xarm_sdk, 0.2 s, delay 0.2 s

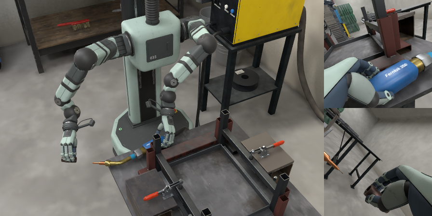R 453 -557 720, 55 -14 -82, 69 -47 55, 16, tips 13 24 104, 17 52 106, 4 52 105, -11 52 102. L 527 -199 717, 12 -56 -82, -99 -9 -8, 36, tips 14 -14 105, 17 -63 105, 3 -62 105, -11 -59 102. Camera 1504 -649 1875, -67 32 -67, 44 90 -1
right.set_servo_cartesian([452.8, -557.2, 720.4, 146.4, -9.0, 62.1])
right.set_gripper_position(168)
right.move_thumb(12.6, 23.7, 104.4)
right.move_index(17.1, 52.0, 105.9)
right.move_middle(3.9, 52.4, 105.2)
right.move_ring(-10.7, 51.7, 102.1)
left.set_servo_cartesian([527.2, -198.7, 717.1, -174.2, -34.5, -88.1])
left.set_gripper_position(376)
left.move_thumb(14.1, -13.9, 104.5)
left.move_index(16.9, -62.8, 105.4)
left.move_middle(3.0, -61.7, 105.3)
left.move_ring(-10.6, -59.2, 101.8)

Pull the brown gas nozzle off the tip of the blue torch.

right.set_servo_cartesian([455.1, -558.4, 736.2, 146.4, -9.0, 62.5])
right.set_gripper_position(10)
right.move_thumb(15.6, 55.6, 90.4)
right.move_index(17.1, 33.1, 97.9)
right.move_middle(3.9, 47.4, 103.2)
right.move_ring(-9.7, 45.7, 99.1)
left.set_servo_cartesian([528.0, -197.3, 717.4, -174.0, -34.3, -88.5])
left.set_gripper_position(229)
left.move_thumb(13.1, -24.9, 102.5)
left.move_index(16.9, -56.8, 104.4)
left.move_middle(3.0, -58.7, 104.3)
left.move_ring(-10.6, -58.2, 101.8)
